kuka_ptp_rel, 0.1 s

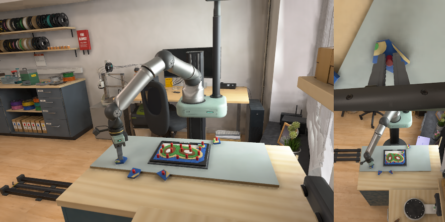R joints 14 62 -21 69 23 53 15, 630 -278 38, 0 0 -100, -81 -59 0, 11. Torso joints 593. Base. Camera 1441 170 544, -92 -24 -31, -23 97 -6

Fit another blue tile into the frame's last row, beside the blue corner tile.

PTP_REL {A1 -0.19, A2 -0.81, A3 -0.16, A4 0.29, A5 -0.19, A6 0.54, A7 0.13}
GRIP(0.5)
